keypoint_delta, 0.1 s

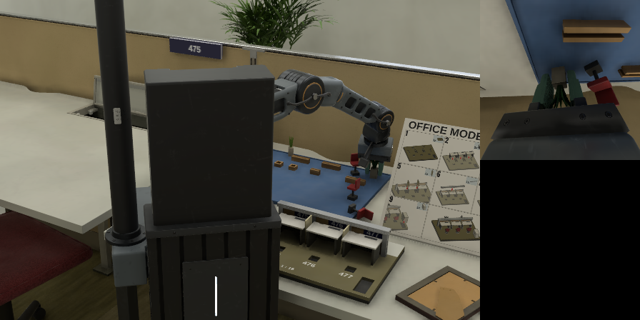R 406 773 1772, 9 96 26, -95 0 32, 27. Base. Camera 812, 0 39 92, 100 0 0

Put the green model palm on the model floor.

R499497500475500508526500491 B500500500
